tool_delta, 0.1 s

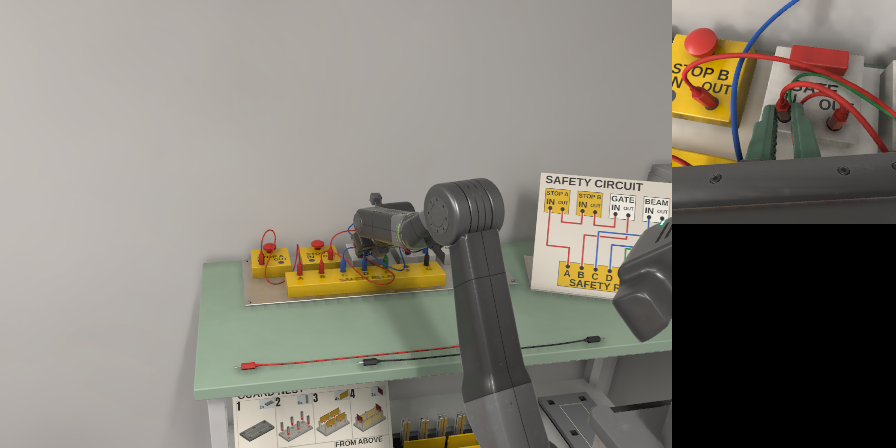R 81 670 1312, -29 70 65, 91 0 41, 13. Base. Camera 1575, 1 41 91, 100 -2 0

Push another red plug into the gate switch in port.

R491500508500497500487 B500500500
